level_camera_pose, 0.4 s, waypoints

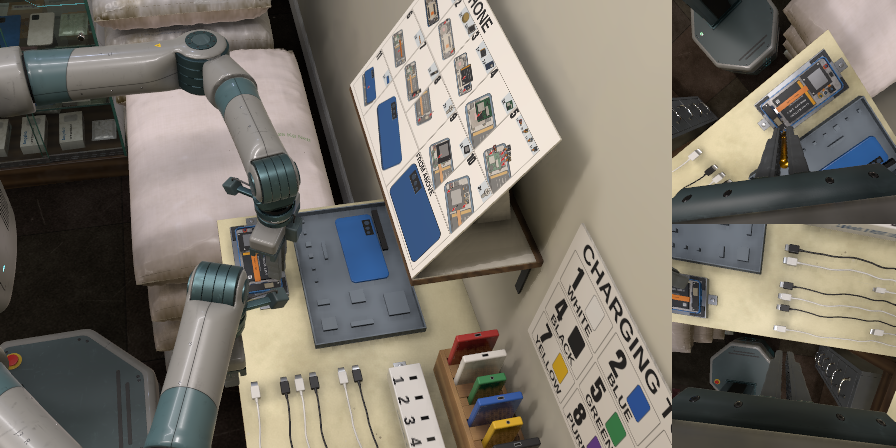R -121 1108 547, 0 100 0, 21 0 -98, 8. L -58 1154 792, 0 100 0, 31 0 95, 10. Base. Camera 1219, 4 79 62, 100 -5 0
R470777387500600500521500402008 L485788448500600500531500595010 B500500500

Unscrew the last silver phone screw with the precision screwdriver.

R470777387500600500521500402009 L485789448500600500576500565000
